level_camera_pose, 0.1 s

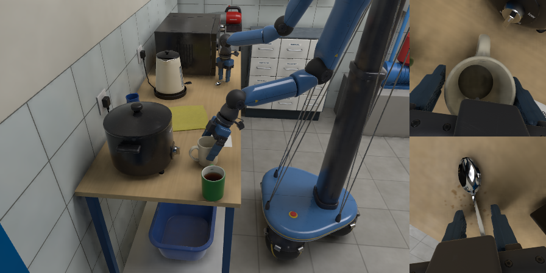R 116 736 1644, 0 100 0, -76 -1 65, 40. L 9 695 908, -46 88 -13, -26 0 96, 94. Camera 1379, 0 57 82, 100 0 0
R529684661500600500424499565040 L502674477454588487474500596094

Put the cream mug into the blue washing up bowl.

hold
